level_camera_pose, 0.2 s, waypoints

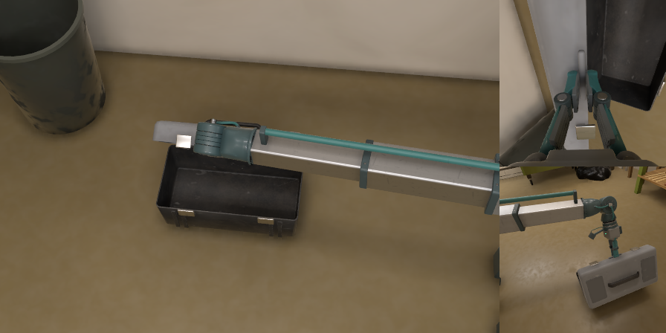R -135 1486 925, 7 87 48, -11 49 -87, 8. Camera 1808, -4 87 50, 100 5 0
R466871481507587548489549413008

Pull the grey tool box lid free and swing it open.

R467867493503596528487528405000
